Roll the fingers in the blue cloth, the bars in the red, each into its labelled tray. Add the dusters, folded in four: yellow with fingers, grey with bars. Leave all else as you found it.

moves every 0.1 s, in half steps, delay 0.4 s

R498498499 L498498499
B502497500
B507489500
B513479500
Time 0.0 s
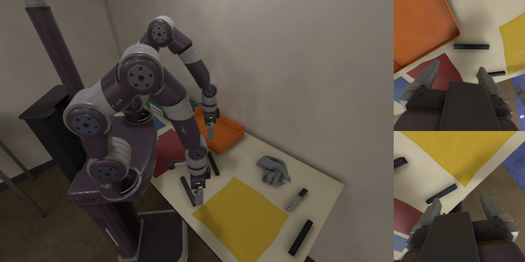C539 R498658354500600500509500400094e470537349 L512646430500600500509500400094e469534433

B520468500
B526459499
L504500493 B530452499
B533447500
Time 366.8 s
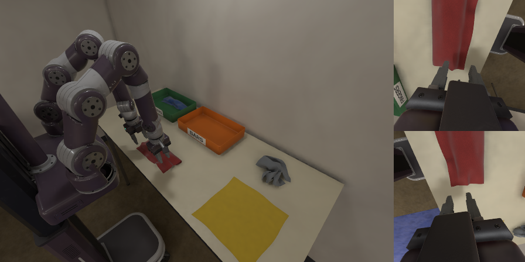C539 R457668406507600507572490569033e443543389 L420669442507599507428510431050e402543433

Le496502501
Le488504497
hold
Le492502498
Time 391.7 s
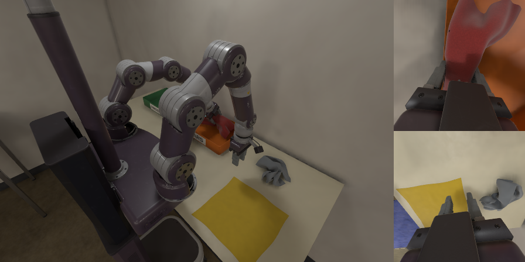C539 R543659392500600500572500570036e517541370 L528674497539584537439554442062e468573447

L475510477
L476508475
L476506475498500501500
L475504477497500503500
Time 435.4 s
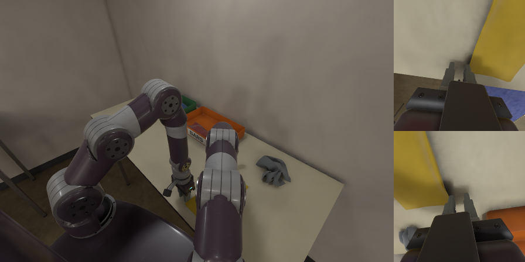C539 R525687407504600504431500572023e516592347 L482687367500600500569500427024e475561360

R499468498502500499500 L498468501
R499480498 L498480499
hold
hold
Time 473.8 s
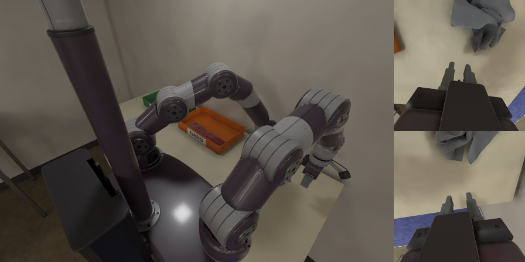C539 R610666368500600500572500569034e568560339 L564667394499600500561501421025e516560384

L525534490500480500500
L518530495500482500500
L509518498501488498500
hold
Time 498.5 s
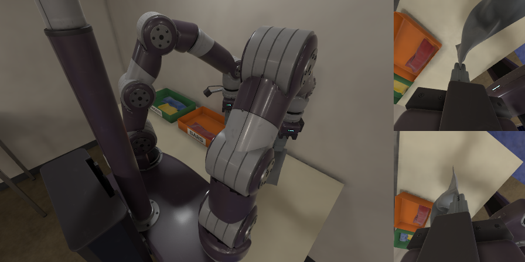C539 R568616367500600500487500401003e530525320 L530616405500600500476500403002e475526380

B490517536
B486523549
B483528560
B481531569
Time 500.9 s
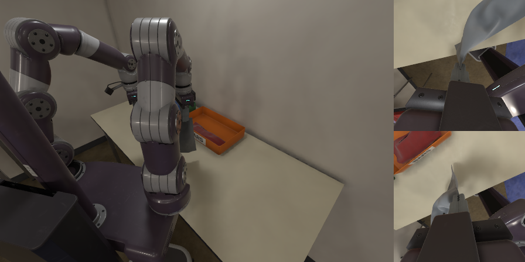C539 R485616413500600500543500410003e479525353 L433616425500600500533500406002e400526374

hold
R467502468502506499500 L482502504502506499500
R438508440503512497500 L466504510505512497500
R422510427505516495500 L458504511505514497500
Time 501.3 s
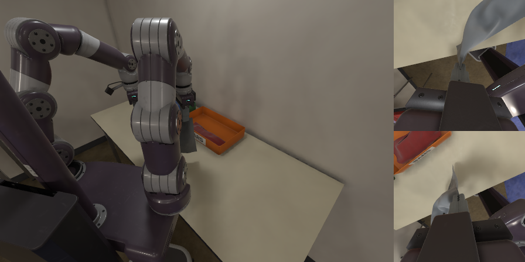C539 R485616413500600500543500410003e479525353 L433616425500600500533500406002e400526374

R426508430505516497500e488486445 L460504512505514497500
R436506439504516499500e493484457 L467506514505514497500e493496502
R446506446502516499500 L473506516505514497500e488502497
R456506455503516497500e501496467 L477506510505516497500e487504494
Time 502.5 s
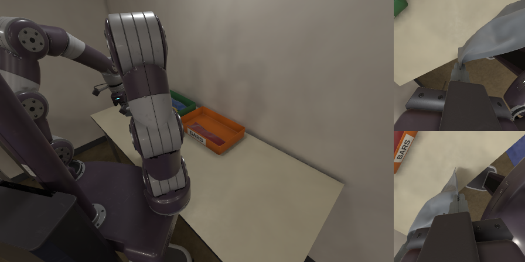C539 R460619389508599507517506402003e476521333 L419619430507600507507506400002e394525372

hold
L501498498502502501500
hold
hold
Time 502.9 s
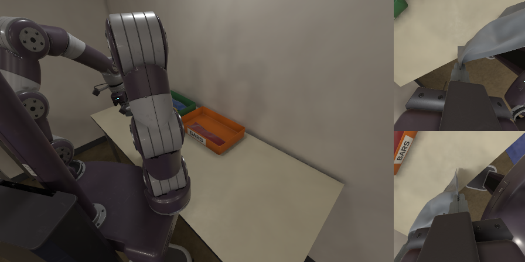C539 R460619389507599507516506401003e476521333 L420619430507600507507506400002e394525372

hold
L498500499
hold
hold
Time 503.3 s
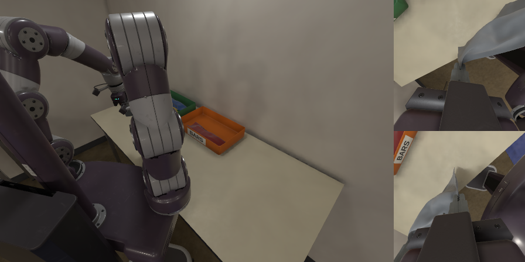C539 R460619389507599507516506402003e476521333 L420619430507600507506507400002e394525372

L501498498
hold
hold
hold
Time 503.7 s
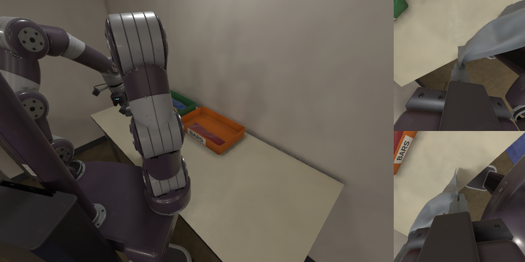C539 R460619389507599507516506402003e476521333 L419619430507600507506507400002e394525372

hold
hold
hold
hold
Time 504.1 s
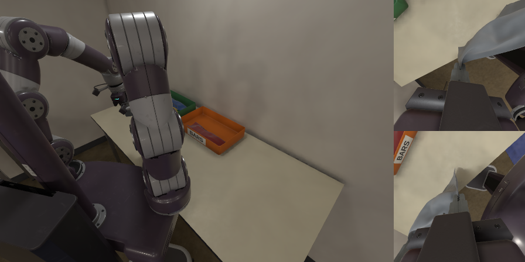C539 R460619389507599507516506402003e476521333 L419619430507600507506507400002e394525372

hold
R498502493500504500500 L495502497500504500500
R495504486502508501500 L489504495500508500500
R494504484502508501500 L485504494500508500500
R495504486500508500500 L488504492502508501500
R497504489499508502500 L491502494502510501500
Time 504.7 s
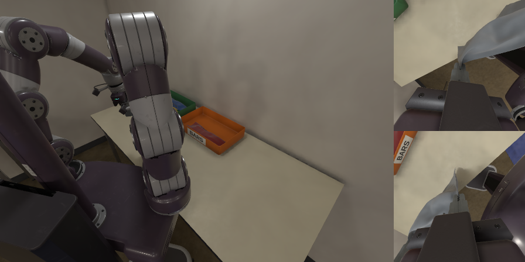C539 R460619389507599507516506401003e476521333 L419619430507600507506507400002e394525372

R498502493499508502500 L493502496500510500500
R499500496500506500500
hold
L500498500501500502500
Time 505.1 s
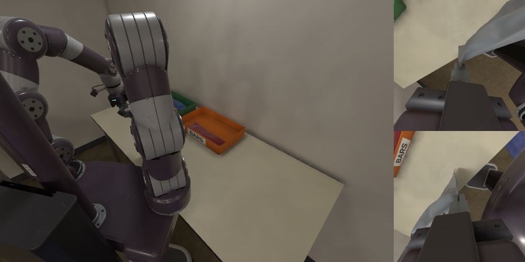C539 R459620386508599507511506401003e476521332 L417620429507599507501507400002e393525371

hold
hold
L501498498
hold
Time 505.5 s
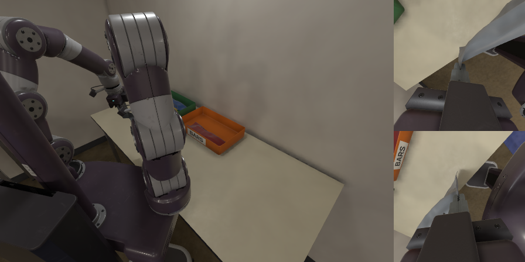C539 R458621386507599507507506400003e476521332 L416621429508599507497507400002e392525371

hold
hold
hold
hold
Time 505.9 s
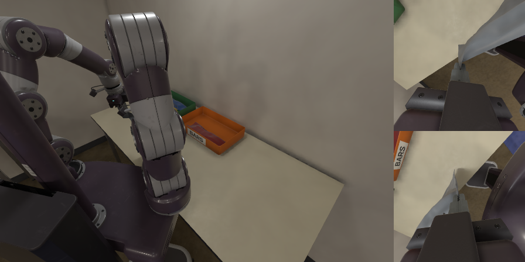C539 R459621386507599507507506400003e476521332 L416621429507600507497507400002e393525371

hold
hold
hold
hold
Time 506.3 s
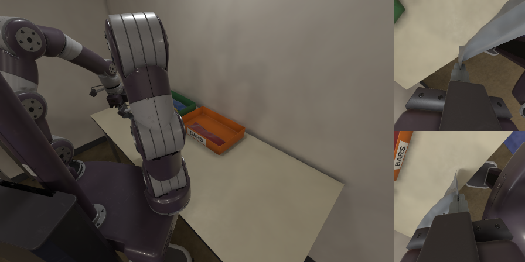C539 R459621386507599507507506400003e476521332 L416621429507600507497507400002e393525371

hold
hold
R490510491 L490510489
R481522485 L484522481
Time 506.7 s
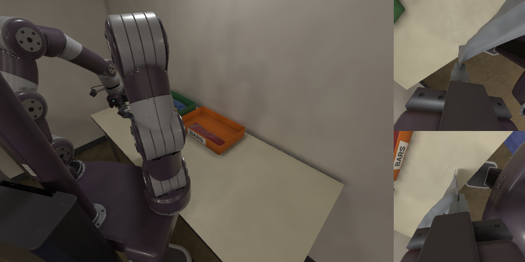C539 R459621386507599507507506400003e476521332 L416621429507600507497507400002e393525371

R481528485 L484528481
R490528491 L492528490
R504530501499506502500 L504526501
R515530512501512502500 L515526512
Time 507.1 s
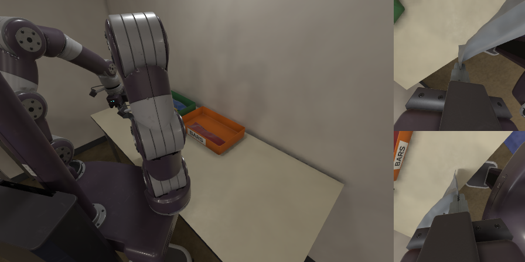C539 R458621385507599507506506400003e476521332 L416621428507600507497507400002e392525371

R527530522502514501500e488502536 L525526521
R532532527502512501500e490504543 L532530527
R535534532502512501500e493510548 L536534535501502498500
R536538535502510501500e497516551 L538540535501504498500
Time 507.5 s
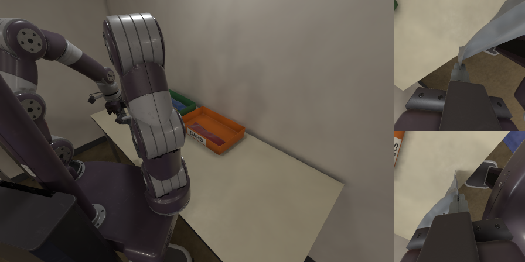C539 R456628383508599507505506400003e474522336 L414627426507600507497507400002e393526372

R540540538502508501500e499518558 L540542538502504499500
R543542539502508501500e504520563 L543546539502504499500
R545544541502510499500e507524568 L547548542502506499500
R546546544502510499500 L549548542502506499500
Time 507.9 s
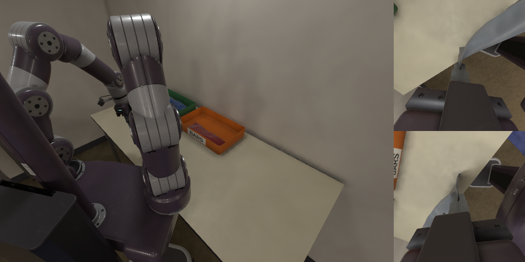C539 R463636390507600506494507400003e472524348 L421635433507600506496506400002e399531384

R548548544499508502500 L548548544
R552550545498508506500 L548550546505504497500
R552550545497510505500 L550552546505506495500
R552552545497510505500 L550554546505506495500
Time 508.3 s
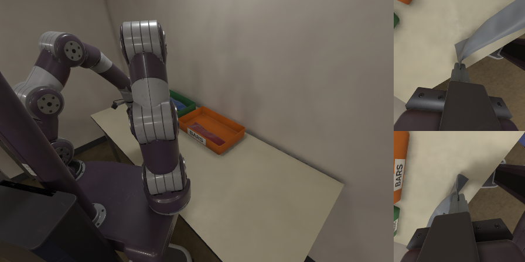C539 R472646399507600506488507401003e473529362 L430645442507600506492507401002e406540395

R548554544497508505500 L548556546505504495500
R546558544497508505500 L546556545507504496500
R546556544497508503500 L544554543507504496500
R546554544500510500500 L543552539506502493500
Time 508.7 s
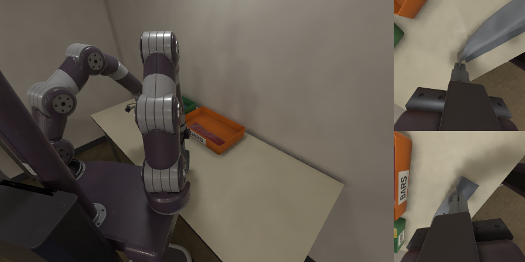C539 R482657408503600502481503402003e480538377 L440656451508599508489509401002e414552404

R546552544502510499500 L543550539506500493500
R545550541502508499500 L542548538506500493500
R540544538502508499500 L540544536508500494500
R534540534502508499500 L537540533508500494500
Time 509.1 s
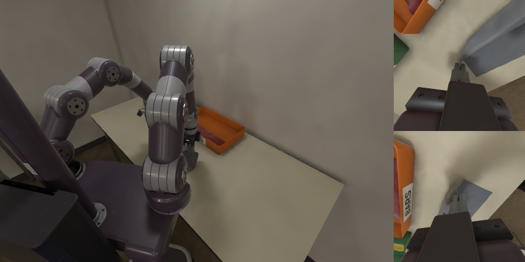C539 R491667417500600499476499403003e486547387 L449667460510599510487512402002e418562410

R530534529502506499500 L534534528505500495500
R528530526 L530530527
R524526525 L526526526503500497500
R523524523 L522522525
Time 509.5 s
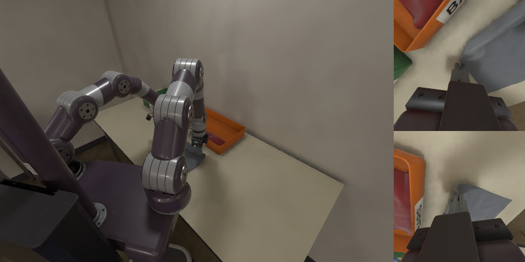C539 R500678425500600499469499405003e493559394 L458678468514598513487515402002e423576415

R518518517 L518518519505500497500
R511510511 L511512511505500497500
R505504505 L505504503503500497500
hold
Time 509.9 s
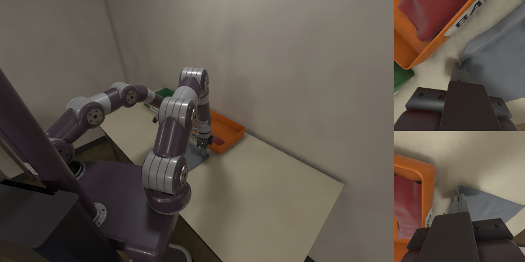C539 R506686431500600500467500406003e497567398 L464685474516598515488517402002e426588417

hold
L498496499
hold
hold
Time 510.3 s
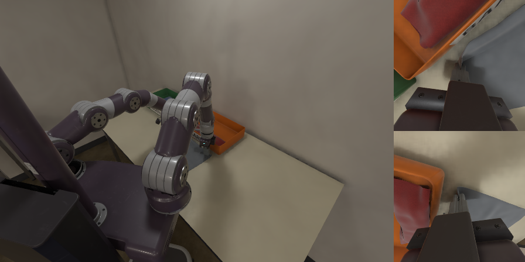C539 R509689434500600500467500406003e499571400 L467688477517597517488519403002e427594418

hold
R499496498500500500505 L499498498500500500515
L498498499500500500506
hold
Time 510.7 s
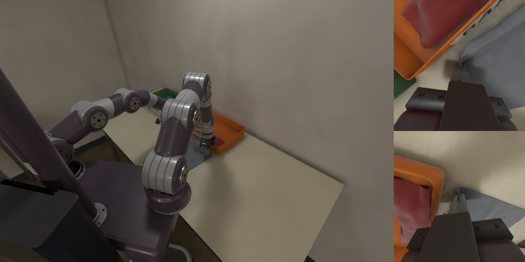C539 R509689434500600500467500406003e499571400 L467688477518597517488519403002e427594418

R498498499
hold
hold
R499498498500500500506 L499496498500500500506
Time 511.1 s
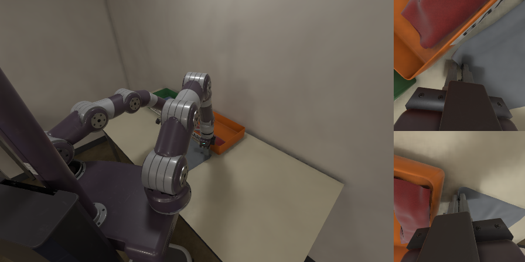C539 R509688434500600500467500406006e499571400 L467688477518597517488519403006e427594418

hold
R499496498
hold
R499494498500500500503 L499494498501500498503
R501486498 L498486499
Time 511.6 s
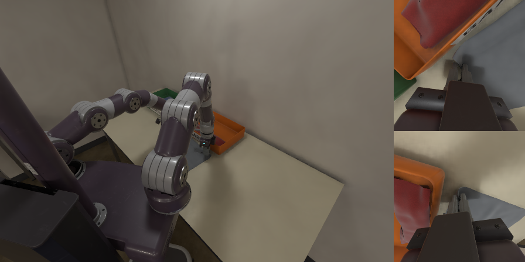C539 R509688434500600500467500406012e499571400 L467688477517597517488519403012e427594418

R502476499500500500503 L498476499500500500503
R502470499 L496470499
R502466494500492500504 L494468498501502502503
R499462489500478500500 L492470500501508504500
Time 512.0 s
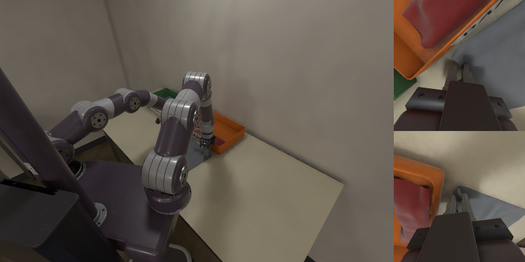C539 R509688434500600500467500406015e499571399 L468687477518597517488519403015e426594418

R495460486500468500504 L488472497499512504503
R495458482500464500500 L483472495498514506500
R493460479500464500504 L481472495498514506503
R491464479500464500500 L481470495498514506500
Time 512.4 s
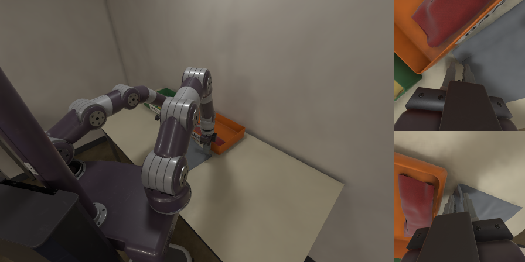C539 R510682434500600500471500404022e499566398 L467682478517597517487520403021e426589417

R490474483498462499500 L479474492498512506503
R489482487498462499500 L480476490498512506500
R489490489500462500500 L483482487498514506503
R490492491500462500500 L483486485497518505500
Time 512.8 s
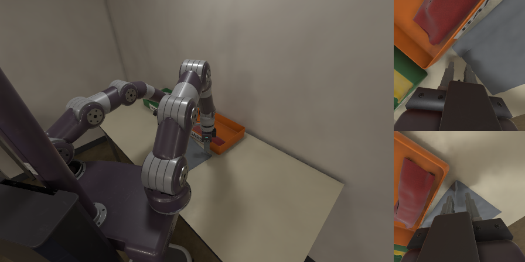C539 R509673430500600501496501400030e498559393 L464676477515598515476518404027e425585417

R490492489500460500504 L485488486497522505503
R489492489500460500500 L484488483497522505500
R488492491500462500500 L484488483498520506503
R490494491500462500500 L482488483498520506500
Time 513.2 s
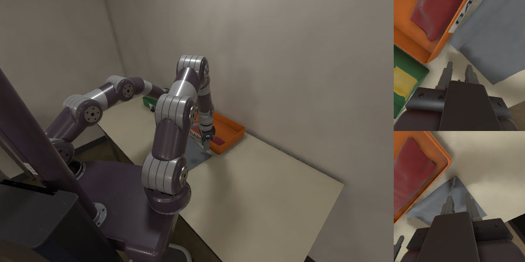C539 R507670428500600500524500403030e496555391 L460672475512598512466516407033e423580417

R490494489500462500500 L482490481496522507503
R490494489500462500500 L482488481496522507500
R490494491500460500503 L481490478498522508503
R490494491500460500500 L481492478498520506500
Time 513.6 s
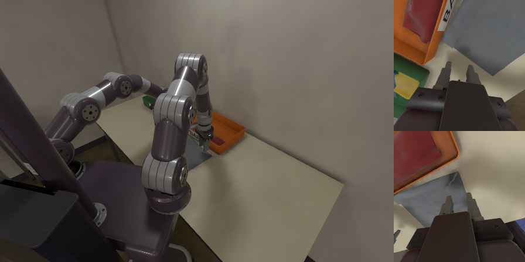C539 R505669426500600500551500414034e495553390 L457670472510599509452512413039e422576416

R490494491500460500500 L483494477497520505503
R490496491500462500500 L483496477496520507500
R490496491500462500503 L486498482498518506500
R490498489500462500500 L492498490
